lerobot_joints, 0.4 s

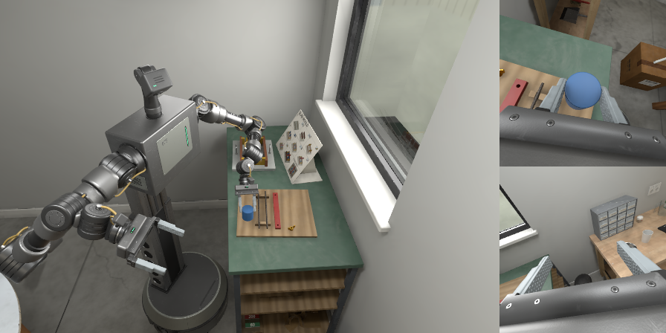R joints -27 79 74 133 -65 -5 -65, 461 -474 556, 93 21 -31, 21 -98 -1, 110. L joints 42 47 -75 127 -33 -35 -111, 413 101 139, 36 -62 -70, -87 -50 0, 54. Torso joints 928. Base. Camera 853 -840 1229, -33 71 -62, 91 42 0
{"right_j1.pos": -27.4, "right_j2.pos": 78.9, "right_j3.pos": 74.2, "right_j4.pos": 133.4, "right_j5.pos": -64.8, "right_j6.pos": -4.8, "right_j7.pos": -64.8, "right_grip.pos": 100, "left_j1.pos": 42.0, "left_j2.pos": 47.5, "left_j3.pos": -74.8, "left_j4.pos": 126.9, "left_j5.pos": -33.5, "left_j6.pos": -35.2, "left_j7.pos": -110.9, "left_grip.pos": 49, "t1.pos": 927.8, "forward.pos": 0.0, "left.pos": 0.0, "turn_left.pos": 0.0}

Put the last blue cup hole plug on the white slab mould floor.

{"right_j1.pos": -27.4, "right_j2.pos": 78.8, "right_j3.pos": 74.2, "right_j4.pos": 133.3, "right_j5.pos": -64.8, "right_j6.pos": -4.6, "right_j7.pos": -64.9, "right_grip.pos": 100, "left_j1.pos": 44.4, "left_j2.pos": 61.5, "left_j3.pos": -71.5, "left_j4.pos": 129.1, "left_j5.pos": -31.6, "left_j6.pos": -31.2, "left_j7.pos": -102.8, "left_grip.pos": 40, "t1.pos": 927.2, "forward.pos": 0.0, "left.pos": 0.0, "turn_left.pos": 0.0}
